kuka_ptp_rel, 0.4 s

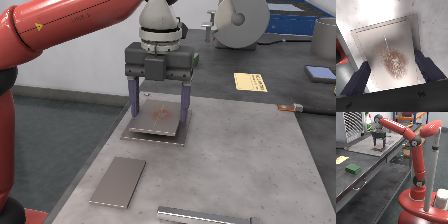R joints -17 4 -10 66 1 110 -83, 430 50 940, 0 0 -100, 100 -1 0, 80. Torso joints 195. Camera 529 -441 1195, -15 88 -45, 98 18 3

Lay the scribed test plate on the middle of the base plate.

PTP_REL {A1 -0.07, A2 -0.52, A3 0.14, A4 1.97, A5 -0.17, A6 -1.37, A7 -0.38}
GRIP(69.7)
